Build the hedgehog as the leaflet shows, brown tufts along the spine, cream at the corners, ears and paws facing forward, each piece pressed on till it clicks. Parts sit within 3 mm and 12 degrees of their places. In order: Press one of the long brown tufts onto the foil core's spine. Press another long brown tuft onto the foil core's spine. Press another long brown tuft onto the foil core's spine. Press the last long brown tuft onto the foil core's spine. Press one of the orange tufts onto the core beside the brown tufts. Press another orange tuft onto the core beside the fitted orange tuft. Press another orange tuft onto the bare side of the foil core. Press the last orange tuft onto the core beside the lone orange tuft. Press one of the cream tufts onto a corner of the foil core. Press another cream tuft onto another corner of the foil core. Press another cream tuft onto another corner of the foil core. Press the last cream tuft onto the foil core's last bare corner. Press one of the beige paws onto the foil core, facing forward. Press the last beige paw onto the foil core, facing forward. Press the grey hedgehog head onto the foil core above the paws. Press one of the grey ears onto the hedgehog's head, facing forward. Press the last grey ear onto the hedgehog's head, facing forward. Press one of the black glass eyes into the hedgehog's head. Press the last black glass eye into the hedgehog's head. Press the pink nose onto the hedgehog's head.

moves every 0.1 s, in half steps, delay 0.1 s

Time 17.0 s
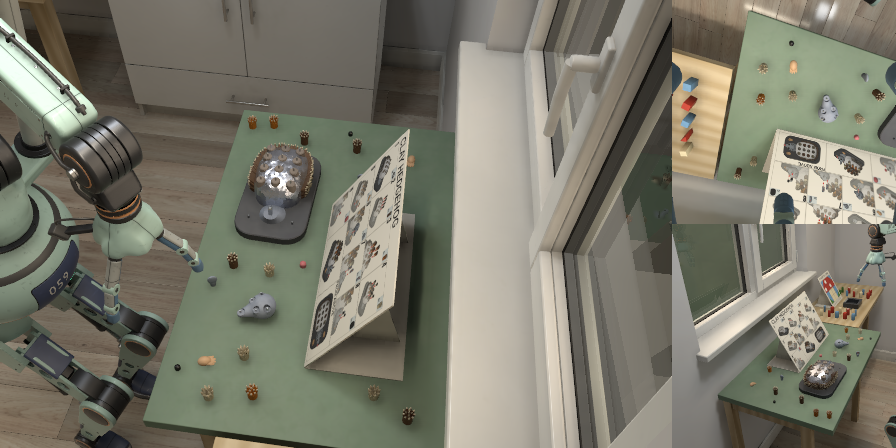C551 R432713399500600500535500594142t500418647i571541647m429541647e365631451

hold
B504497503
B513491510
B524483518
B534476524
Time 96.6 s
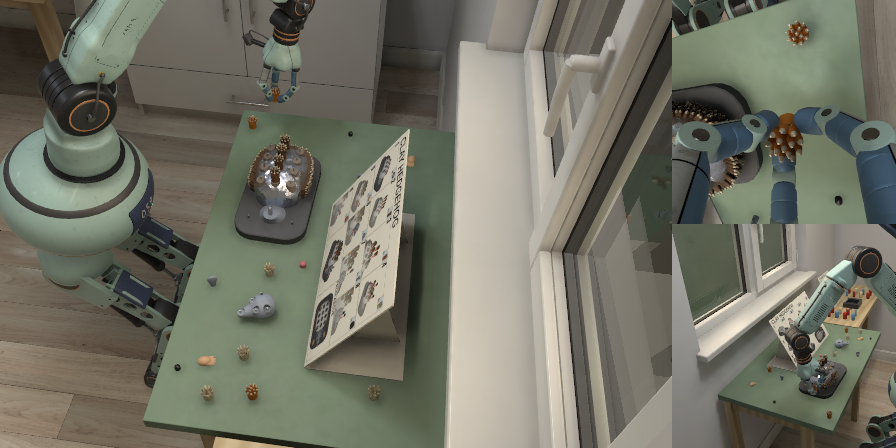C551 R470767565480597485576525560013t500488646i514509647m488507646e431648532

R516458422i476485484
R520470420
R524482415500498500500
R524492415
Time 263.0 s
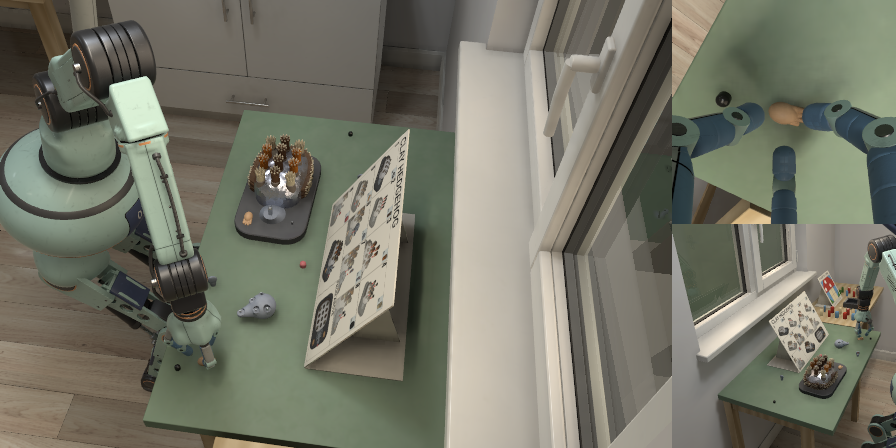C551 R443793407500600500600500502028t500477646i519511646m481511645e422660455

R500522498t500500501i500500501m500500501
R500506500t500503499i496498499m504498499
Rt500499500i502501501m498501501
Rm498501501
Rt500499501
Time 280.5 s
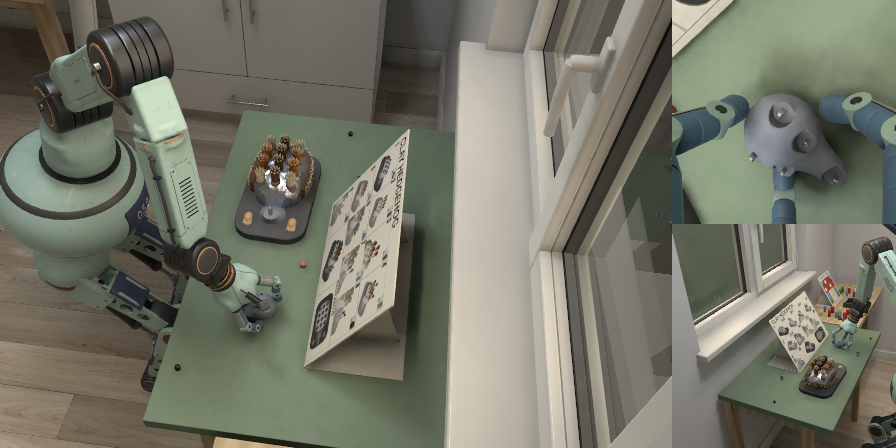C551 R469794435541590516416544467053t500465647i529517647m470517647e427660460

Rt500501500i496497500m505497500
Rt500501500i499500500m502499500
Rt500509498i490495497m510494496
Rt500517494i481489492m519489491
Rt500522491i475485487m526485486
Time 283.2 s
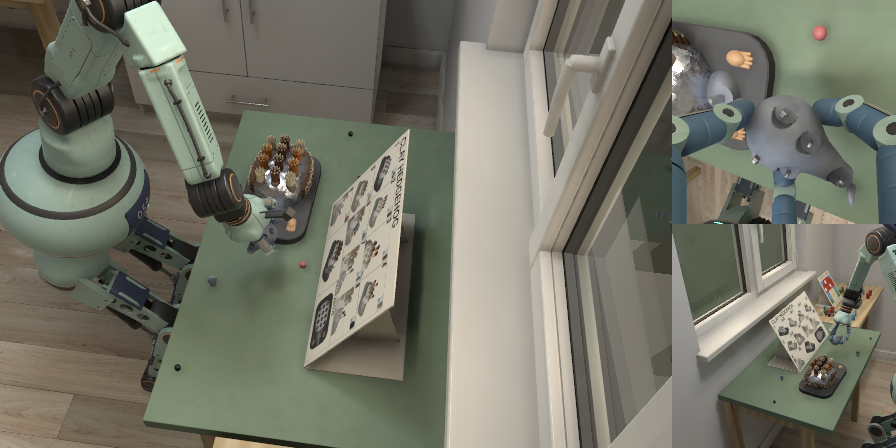C551 R469772468523590538457544421045t500469646i527515646m474515646e421645481

R501498572500470500500
R501500572500472500500
R500502568502474500500
R500510566502478500500
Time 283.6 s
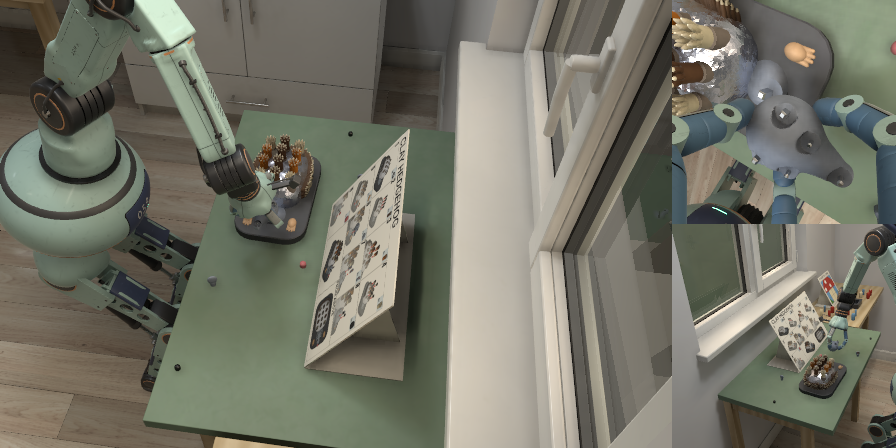C551 R469772484514590541475544414045t500469646i527515646m474515646e422643488

R501520550500486500500
R501526530500492500500
R501524514
R501516508
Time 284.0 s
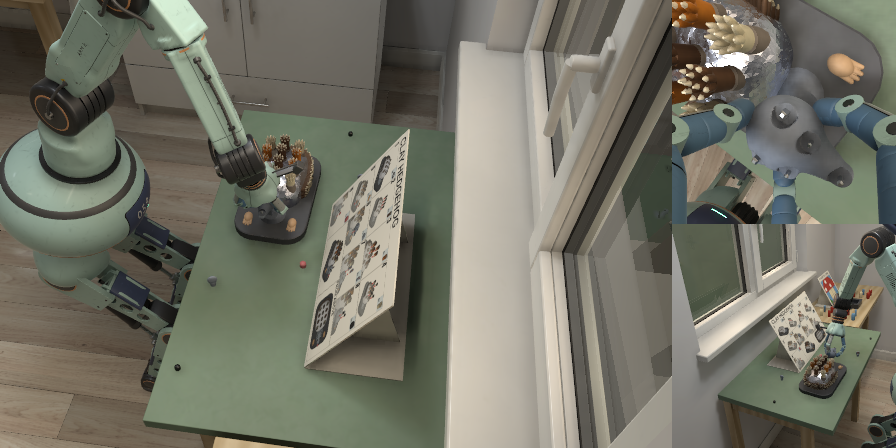C551 R469777492511590542481544412045t500469646i527515646m474515646e426645489

hold
hold
hold
R502502502
R504504502
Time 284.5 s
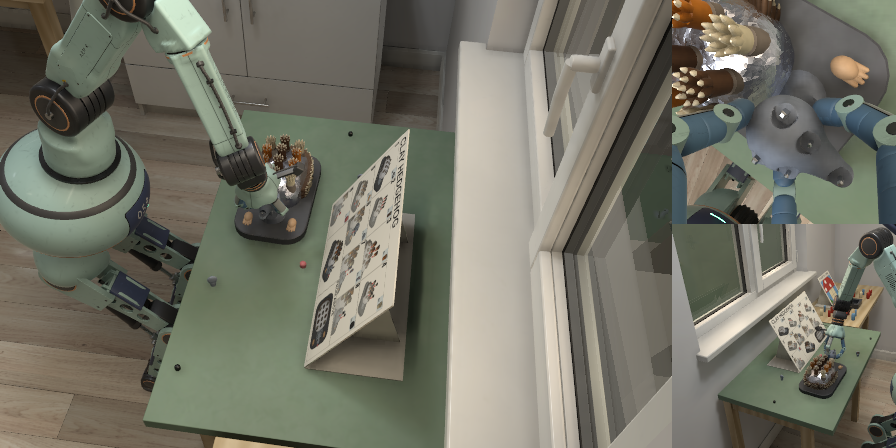C551 R469778493511590542481544412045t500469646i527515646m474515646e427646489

R504506502
R504506502
Ri474486487m523486489
hold
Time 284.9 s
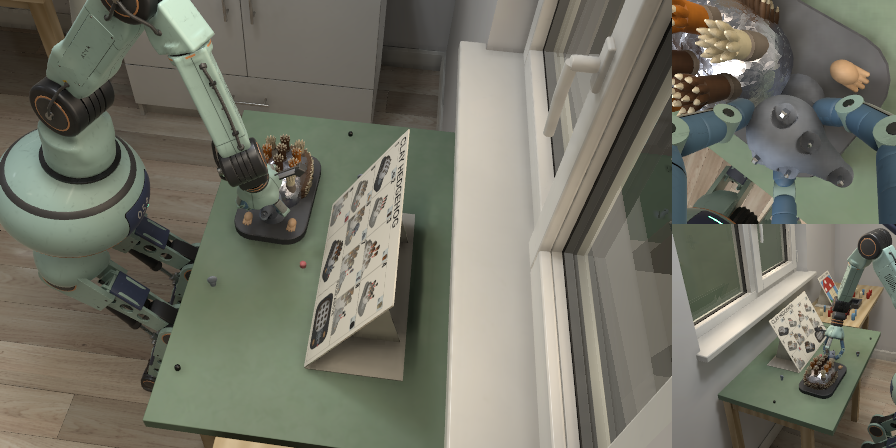C551 R470779493511590542481544412045t500469646i527515646m474515646e428647489

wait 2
R498502498
R498504498
R500504498
R500504500
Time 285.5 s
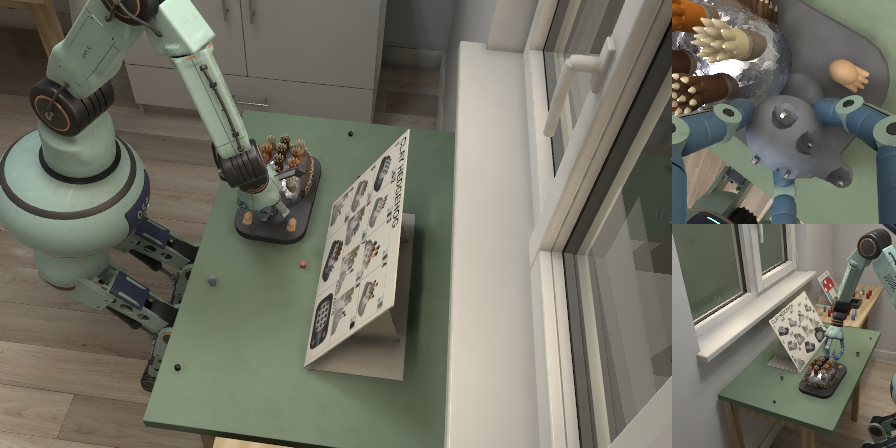C551 R470780493511590542481544412045t500469646i526516646m474515646e428647488

R500506500
R500506500
R500506500
R500506500
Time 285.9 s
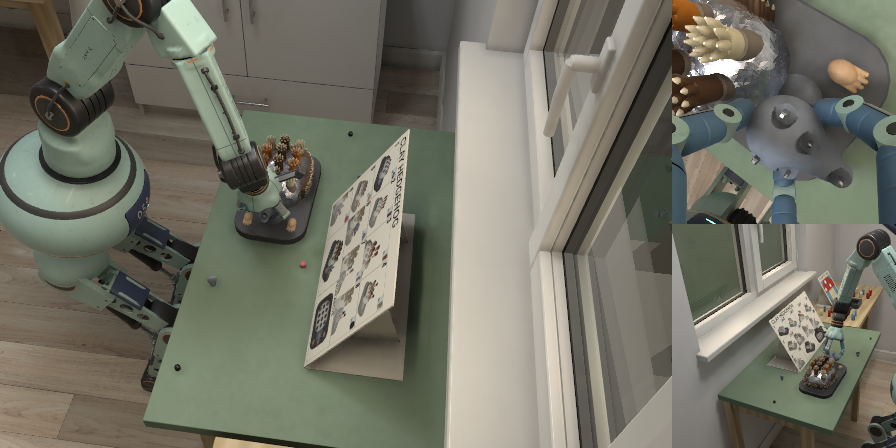C551 R470781493511590542481544412045t500469646i526516646m474515646e429648488

R500508500
R500508500
R500508500
R500506500
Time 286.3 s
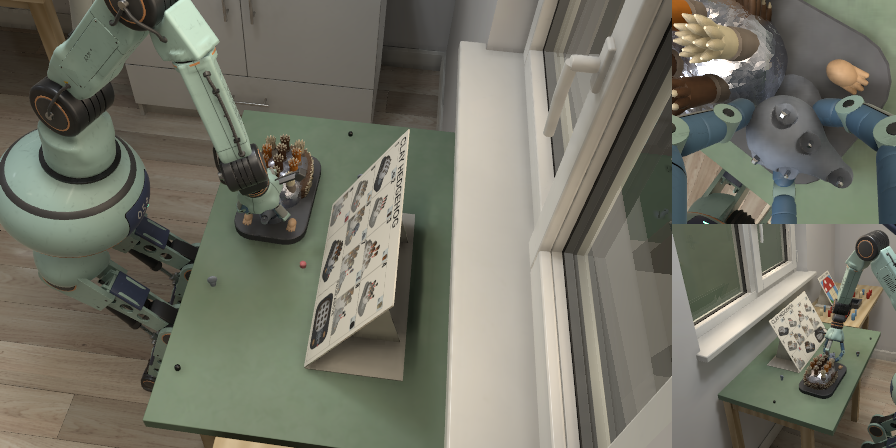C551 R470783493511590542481544412045t500469646i526516646m474515646e431649487

R498506500
R498506500
R500508502
R500508502
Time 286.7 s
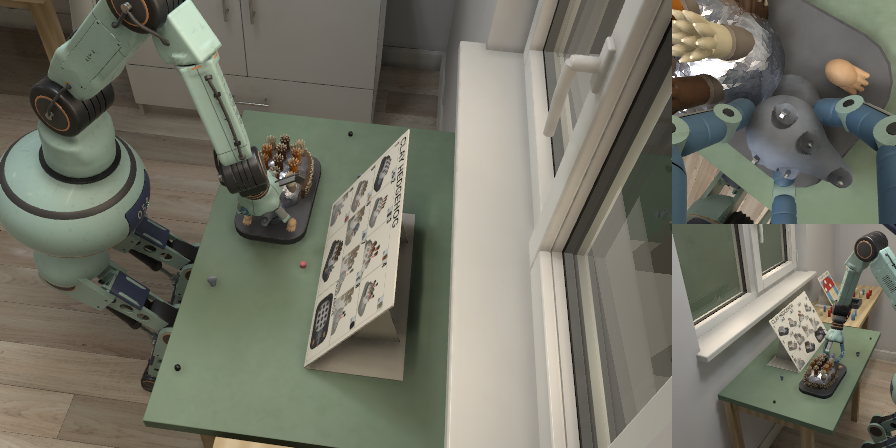C551 R470784493511590542481544412045t500469646i526515646m474515646e432650487

R500506500
R500508500
R500508500
R500510500
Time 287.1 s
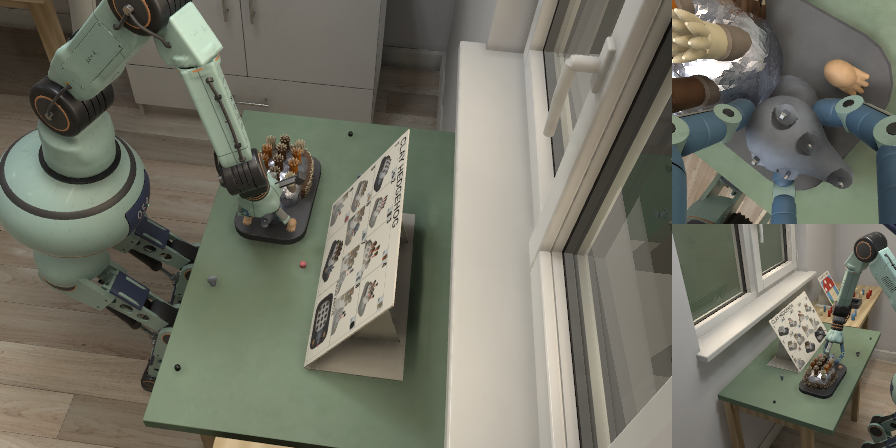C551 R470785493511590542481544412045t500469646i526515646m474515646e432650486

R500512500
R500500500i476487488m523488490
R500498502
hold
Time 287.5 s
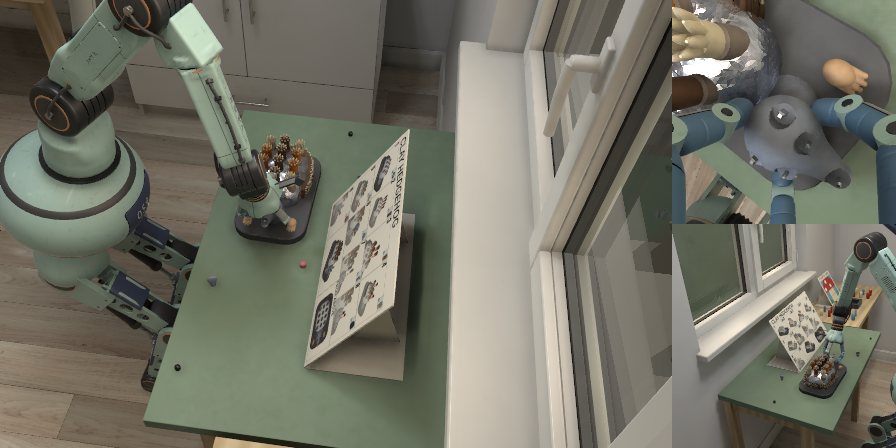C551 R470785493511590543481544412045t500469646i526515646m474515646e432650486

hold
hold
hold
hold
hold
hold
R500498502
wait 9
Rt500509497i487492495m513493496
Rt500499500i499500500m501500500
R500500500t500498500i502501500m498501500
Rt500496500i503502500m497502500
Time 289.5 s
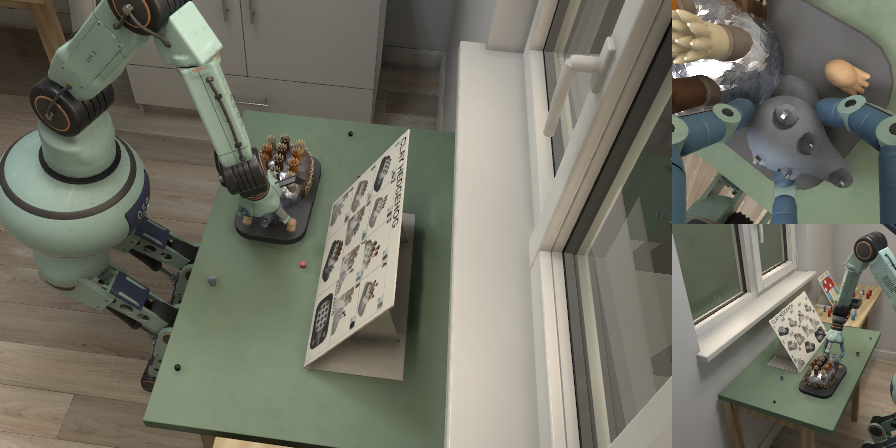C551 R470785493511590542481544412049t500468646i528517646m472517647e432650487

Rt500495500i504502500m495503500
Rt500495500i504502500m495502500
Ri503501500
Rt500498501
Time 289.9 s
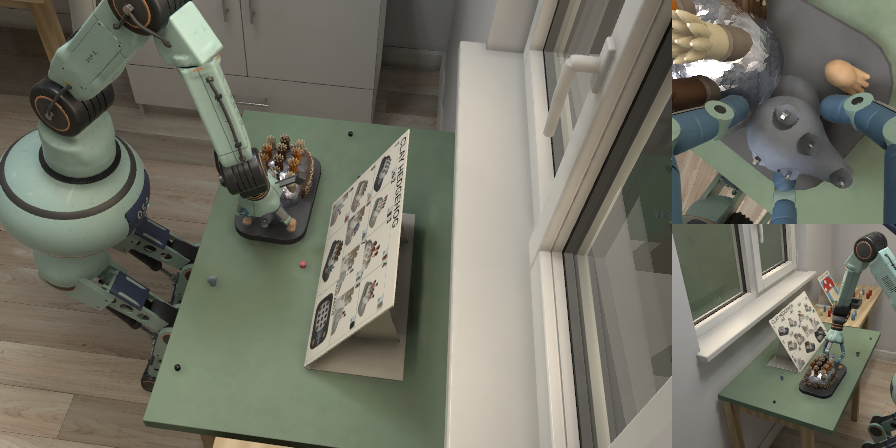C551 R470785493511590542481544412059t500463646i532519646m467519647e432650487

R500496498t500498501
R500490496
R497478490
R494462482
